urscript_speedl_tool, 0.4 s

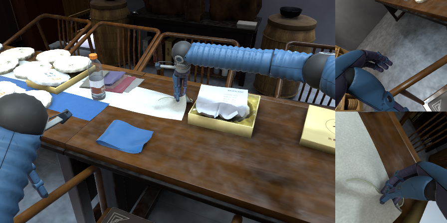R 47 624 1049, -2 97 -25, 6 25 97, 0, tips 15 36 144, 23 50 141, 7 50 143, -11 45 137. L -326 471 419, 0 100 0, 92 0 -39, 116, tips 15 27 139, 23 -111 142, 6 -111 142, -11 -111 137. Camera 652, 0 55 83, 100 0 0

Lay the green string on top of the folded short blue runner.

speedl(in_tool([0.001, -0.011, -0.033, 0.31, 0.00, 0.00]), a=5) # right
rq_move(255) # right
set_thumb([0.001, 0.005, -0.003]) # right
set_index([0.000, -0.007, -0.001]) # right
set_middle([-0.002, -0.006, -0.001]) # right
set_ring([0.000, -0.004, 0.001]) # right
speedl(in_tool([-0.001, 0.001, -0.001, 0.00, 0.00, 0.00]), a=5) # left
rq_move(0) # left
set_thumb([0.000, 0.000, 0.000]) # left
set_index([0.000, 0.000, 0.000]) # left
set_middle([0.000, 0.000, 0.000]) # left
set_ring([0.000, 0.000, 0.000]) # left
